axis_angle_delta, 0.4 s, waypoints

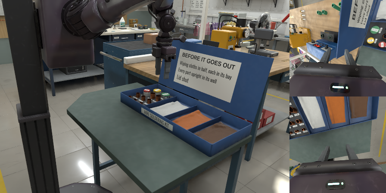R 391 -194 282, -1 0 -100, 0 -100 0, 53. L 701 200 392, 57 8 -82, -81 -11 -57, 45. Base. Camera -146 -984 562, 46 80 -37, 87 -49 3

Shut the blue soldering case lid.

right position: 0.0 0.0 0.0; rotation: -0.99 -0.14 0.04 0.1
left position: 1.2 0.3 -2.9; rotation: 1.00 0.09 0.01 0.5
base: 0.0 0.0 0.0
